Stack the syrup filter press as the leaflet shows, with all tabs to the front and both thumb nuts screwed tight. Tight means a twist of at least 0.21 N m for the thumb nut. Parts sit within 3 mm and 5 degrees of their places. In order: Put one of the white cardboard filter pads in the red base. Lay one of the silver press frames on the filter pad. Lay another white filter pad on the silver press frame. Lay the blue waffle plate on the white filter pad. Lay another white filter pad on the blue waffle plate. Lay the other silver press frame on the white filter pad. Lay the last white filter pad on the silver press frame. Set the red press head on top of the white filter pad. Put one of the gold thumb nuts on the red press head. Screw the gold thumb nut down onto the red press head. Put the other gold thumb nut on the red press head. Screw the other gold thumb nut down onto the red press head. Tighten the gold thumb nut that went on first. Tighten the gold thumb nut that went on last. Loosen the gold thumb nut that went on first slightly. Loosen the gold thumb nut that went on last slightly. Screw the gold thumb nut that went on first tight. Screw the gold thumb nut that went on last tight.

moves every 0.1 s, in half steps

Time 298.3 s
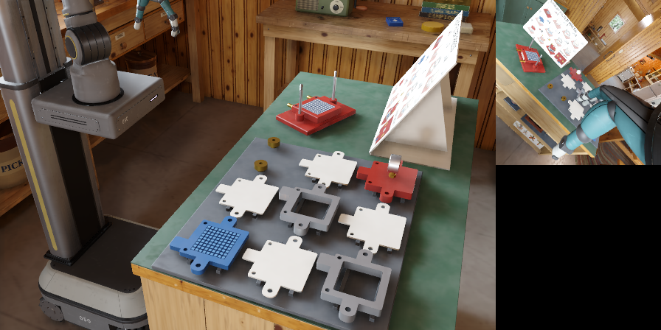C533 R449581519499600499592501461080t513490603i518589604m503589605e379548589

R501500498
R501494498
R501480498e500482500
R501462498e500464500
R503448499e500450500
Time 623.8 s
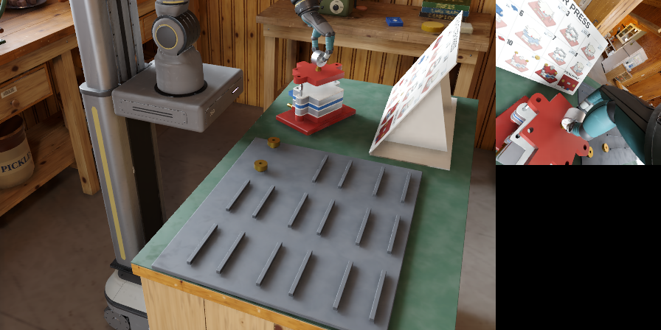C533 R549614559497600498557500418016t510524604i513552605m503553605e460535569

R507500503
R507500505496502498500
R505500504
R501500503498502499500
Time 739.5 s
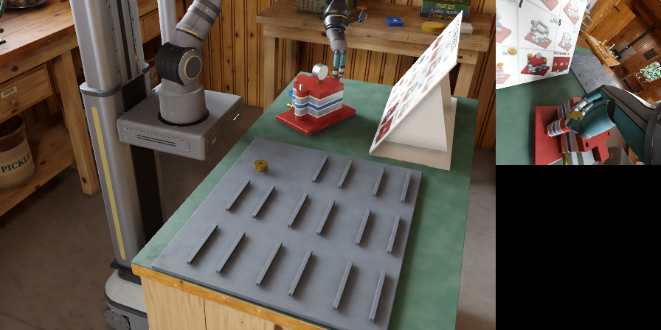C533 R562629569499600501489501401012t517527603i519550605m504554605e484573597

hold
Rt499532483
hold
hold
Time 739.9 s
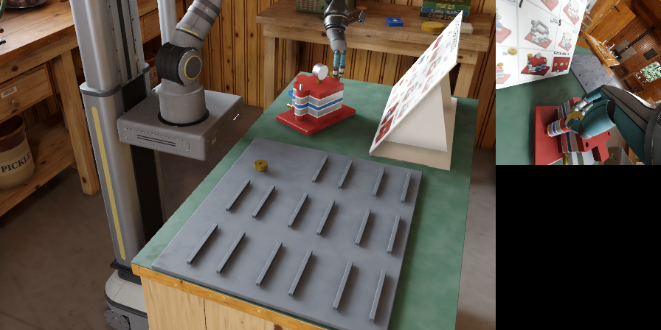C533 R563629569499600501489501401012t516527603i519550605m504554605e484573597

hold
hold
hold
hold
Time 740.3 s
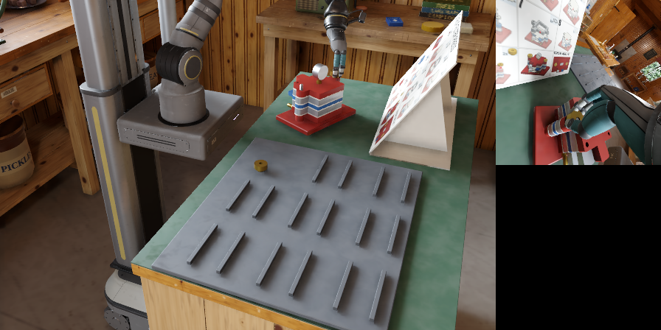C533 R563629569499600501489501401012t516527603i519550605m504554605e484573597

hold
hold
hold
hold
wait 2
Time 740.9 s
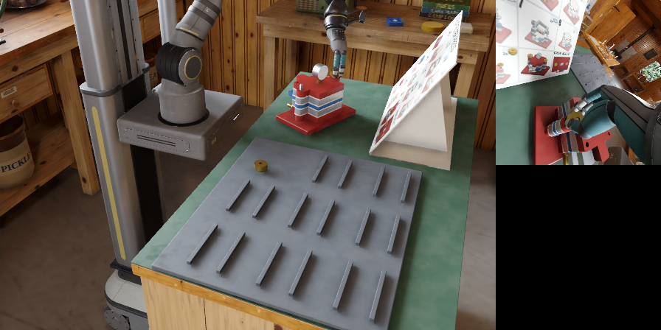C533 R563629569499600501489501401011t516527603i519549604m504554605e484573597

hold
hold
Rt502535481i497477488m500483493
hold
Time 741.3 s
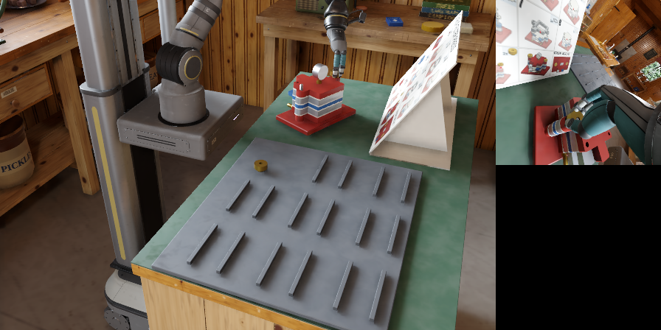C533 R563629569499600501489501401011t516527603i519549604m503554605e484573597

hold
hold
hold
hold
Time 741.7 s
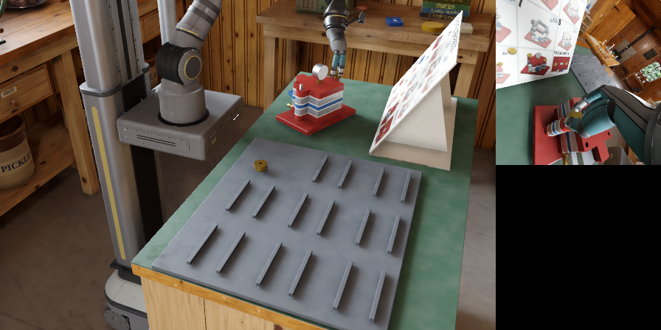C533 R562629569499600501489501401009t519528603i518549605m500552605e484573597

Rt497534481
hold
hold
hold
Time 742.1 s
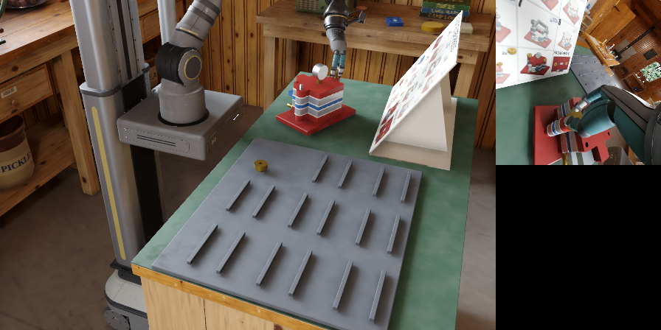C533 R562629569499600501489501401009t520528603i518549605m500551605e484573597

hold
Rt495533482m504485493
hold
hold
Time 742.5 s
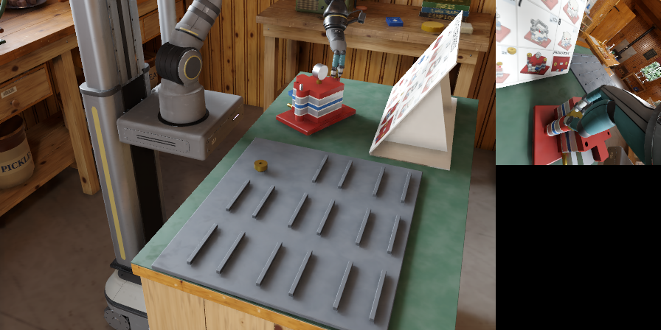C533 R562629569499600501489501401009t520529603i518549605m503552606e484573597

hold
Rt494533481
hold
hold
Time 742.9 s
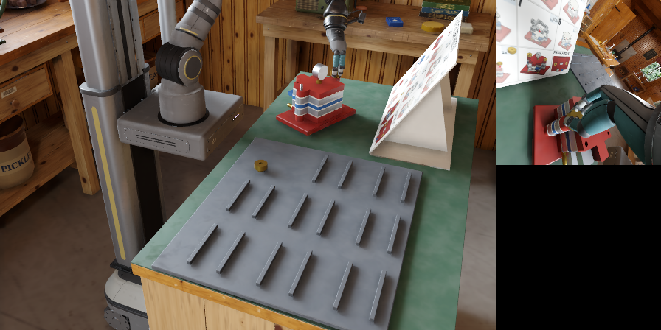C533 R562629569499600501489501401010t519528603i519549605m504553606e484573597

hold
hold
Rt494533481
hold
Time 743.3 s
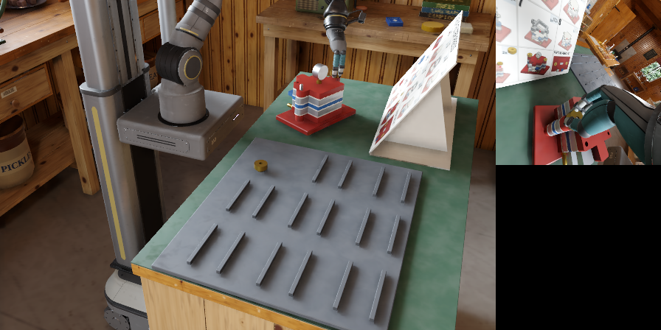C533 R562629569499600501489501401010t519528603i519549605m504553606e484573597

hold
hold
hold
hold
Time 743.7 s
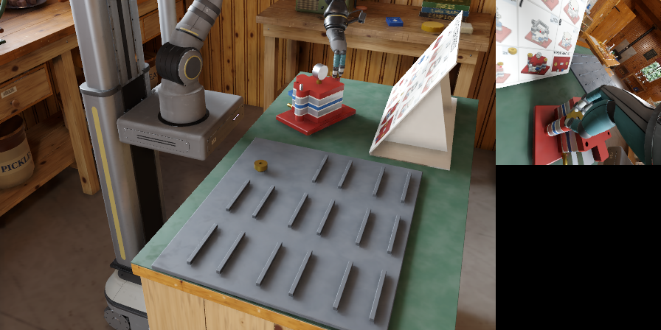C533 R562629569499600501489501401011t517527604i519548605m504554606e484573597

Rt502536481i497476488m500482492
hold
hold
hold
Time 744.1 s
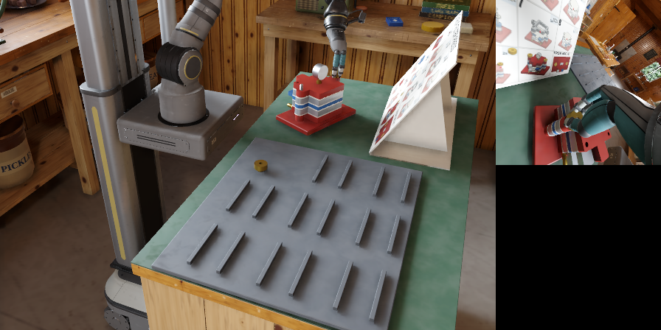C533 R562629569499600501489501401010t518528604i518548605m502553606e484573597

hold
hold
hold
Rt497535480i498476487
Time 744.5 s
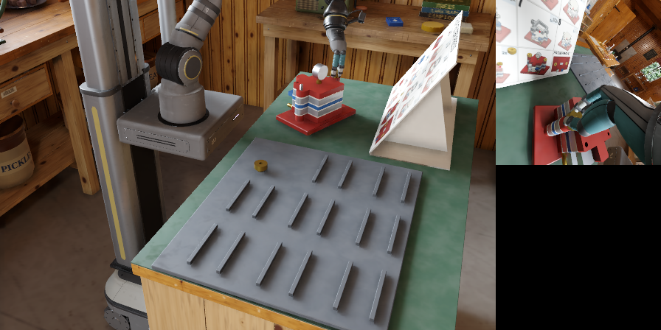C533 R562629569499600501489501401009t520529604i518549605m502552606e484573597

Rt497521491i499486494m502491496
Rt498501500i500499500m500499500
Rt499498500i500501500m500501500
Rt498498500i500502500m500502500
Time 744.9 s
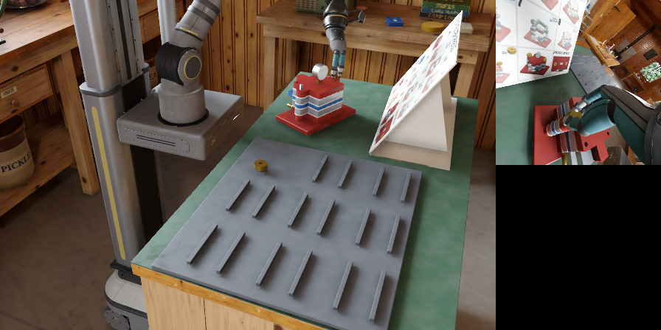C533 R562629569499600501489501401012t521527604i518550606m502553606e483573597

Rt498498500i500502500
Rt498497500i500503500m500502500
Rt496492500i500509499m500507499
Rt494487500i500516499m501513498
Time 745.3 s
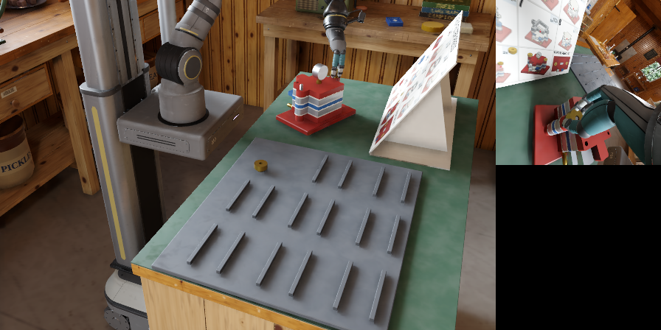C533 R562629570499600501489501401018t519524604i518552605m502557606e483573597

Rt495486500i499522499m502515498
R499498493500500500500t496490500i499523499m501509499
Rm501503500
Ri500501501m500499501
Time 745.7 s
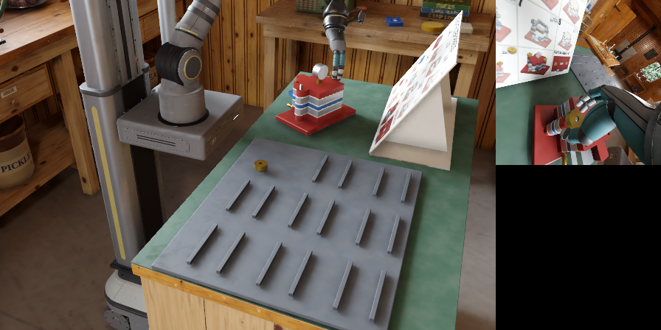C533 R562629569499600501490501401049t514511604i517575604m503570605e483573597

R500498500500494500500i500494502
R500498500500486500500t499500500
R501498498500470500500i500495500
R501498498500454500500
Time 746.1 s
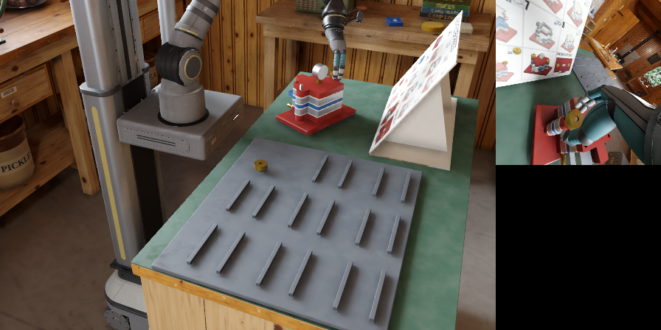C533 R562629570499600501497501400046t513510604i517569605m503568605e482572596

R500498500500436500500
R498498499500422500500
R498500499500414500500
R498500499500410500500
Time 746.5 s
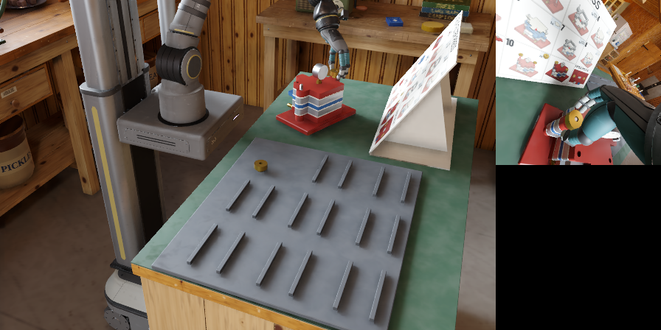C533 R562629570498600500538501408045t513510604i517568605m503568605e473564589

R497500501500408500500
R497500501502408501500
R498500499502408501500
R498500499503410499500
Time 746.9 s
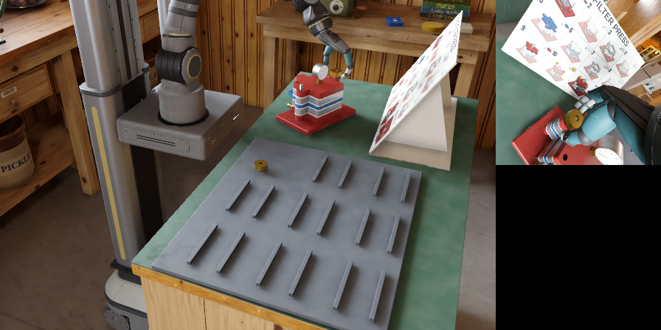C533 R562629571498600499581502441045t513510604i517568605m503568605e464559576

R496500498501410498500
R496500498500412500500
R497500497500412500500
R499498497500414500500
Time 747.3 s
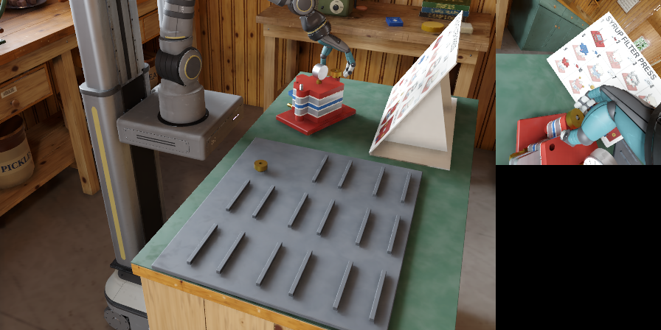C533 R561630571498600499599502490045t513510604i517568605m503568605e461558568

R500498496500414500500
R500496496500412500500
R501496498503410499500
R502496501503406497500
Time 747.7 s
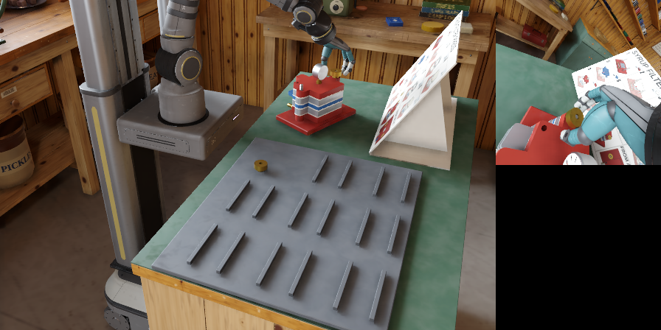C533 R560629571498600497592503540045t513510604i517568605m503568605e465559571

R502498501503406497500e578524532
R503500499503406499500
R501500498500408500500
R499502497500408500500
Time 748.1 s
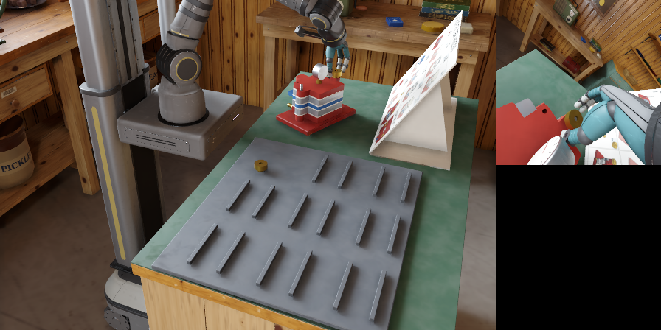C533 R560629571500600498562501578045t513510604i517568605m503568605e479563576

R497502497500408500500
R498502495502408501500
R500500496502410501500
R500500496502416501500e565552491
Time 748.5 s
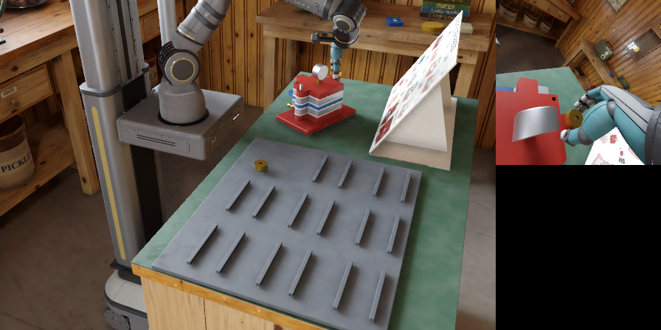C533 R560629570501600498506501600045t513510604i517568605m503568605e491571574

R500498496502426501500
R499500497499442502500
R499500497500460500500
R499500497500478500500
